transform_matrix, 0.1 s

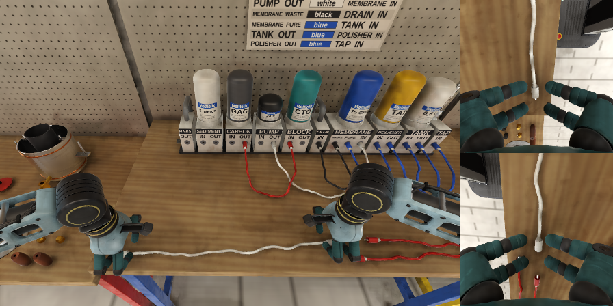R 354 -241 40, 1 0 -100, 100 9 1, 21, tips 19 -19 109, 19 19 109, -19 19 109, -19 -19 109. L 329 251 40, 0 -1 -100, -100 1 0, 21, tips 19 18 109, 19 -19 109, -19 -19 109, -19 18 109. Base. Head 0 45. Camera 130 6 569, 71 0 -71, 0 -100 0
right matrix: -0.092 0.996 0.008 0.354 0.996 0.092 0.002 -0.241 0.001 0.008 -1.000 0.040; gripper: 0.021; thumb: 0.019 -0.019 0.109; index: 0.019 0.019 0.109; middle: -0.019 0.019 0.109; ring: -0.019 -0.019 0.109
left matrix: -0.011 -1.000 0.001 0.329 -1.000 0.011 -0.006 0.251 0.006 -0.001 -1.000 0.040; gripper: 0.021; thumb: 0.019 0.018 0.109; index: 0.019 -0.019 0.109; middle: -0.019 -0.019 0.109; ring: -0.019 0.018 0.109
base: 0.000 0.000 0.000
head: 0.000 0.785

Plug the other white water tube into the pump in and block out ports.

right matrix: -0.091 0.996 0.005 0.357 0.996 0.091 0.006 -0.244 0.005 0.005 -1.000 0.038; index: 0.019 0.018 0.109; ring: -0.019 -0.018 0.109
left matrix: -0.011 -1.000 -0.003 0.332 -1.000 0.011 -0.001 0.247 0.002 0.003 -1.000 0.040; middle: -0.019 -0.018 0.110; ring: -0.019 0.018 0.110
base: 0.001 -0.001 0.000
head: 0.000 0.782
